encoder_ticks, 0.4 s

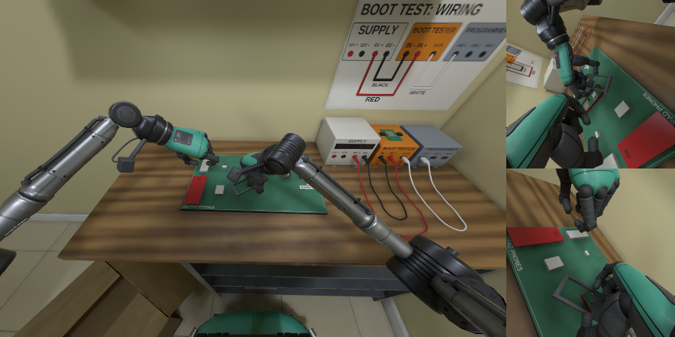R joints 46 23 -47 114 28 -84 29, 492 6 50, 1 3 -100, 87 48 2, 25, tips 16 19 107, 16 74 108, 6 44 67, -10 41 60, -22 40 54. L joints 52 49 -35 106 86 -74 -61, 525 149 98, 34 -4 -94, 5 100 -2, 11, tips 18 -29 107, 17 -65 108, 6 -43 74, -10 -40 66, -22 -39 59. Torso joints 204. Base. Head 0 36. Camera 162 0 453, 70 0 -72, 0 -100 0
2575,2308,1514,3346,2372,1098,2373,25,16,19,107,16,74,108,6,44,67,-10,41,60,-22,40,54,2636,2601,1649,3251,3022,1210,1350,11,18,-29,107,17,-65,108,6,-43,74,-10,-40,66,-22,-39,59,204,0,0,2048,2048,2457

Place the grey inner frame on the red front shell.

2615,2330,1543,3254,2566,1192,2126,21,16,21,107,16,71,107,6,44,67,-11,42,60,-21,40,54,2637,2601,1649,3251,3022,1209,1349,11,18,-28,107,17,-65,108,6,-43,74,-10,-41,65,-21,-39,59,205,0,0,2048,2048,2457
